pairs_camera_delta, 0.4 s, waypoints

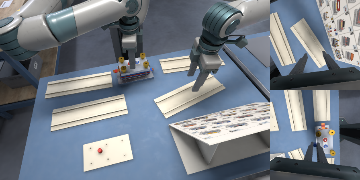R -10 -116 634, 5 57 82, 4 -82 57, 15. L 240 -37 586, 5 57 82, 1 82 -57, 68. Base. Camera 603, -5 -57 -82

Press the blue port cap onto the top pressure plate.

R: position x=+16 y=-45 z=+36 rotation rx=-0.2 ry=-7.7 rz=-11.6 grip=-15 | L: position x=+0 y=+0 z=+0 | base forward=+0 left=+0 turn_left=+0.0
